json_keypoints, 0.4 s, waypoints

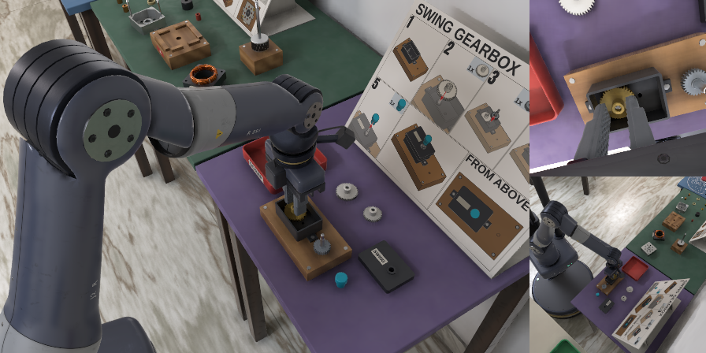R 469 244 885, 0 1 -100, 20 -98 -1, 20. Camera 296 -266 1564, 15 65 -75, 95 -30 -7
{"arm": {"points": [468.5, 243.6, 1004.5, 464.5, 264.0, 884.6, 472.6, 224.5, 884.4]}}

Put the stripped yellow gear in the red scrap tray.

{"arm": {"points": [468.4, 243.6, 995.8, 464.4, 264.0, 875.9, 472.5, 224.5, 875.7]}}
